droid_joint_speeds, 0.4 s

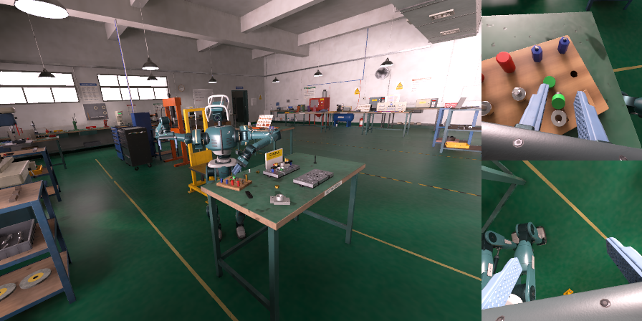R joints 40 102 -6 118 -64 115 -151, 269 -419 266, 0 0 -100, 0 -100 0, 110. L joints 96 48 -106 107 -69 39 -30, 473 72 79, 15 -65 -74, -98 -22 0, 34. Torso joints 324. Base. Camera 1881 -21 568, -96 10 -27, 12 99 -6

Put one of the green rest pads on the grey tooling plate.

[-0.01, 0.00, 0.01, 0.00, 0.00, 0.00, 0.00, 0.00, -0.11, 0.00, -0.04, -0.02, -0.06, -0.09, -0.05, 0.69, 0.000, 0.000, 0.000, 0.000]
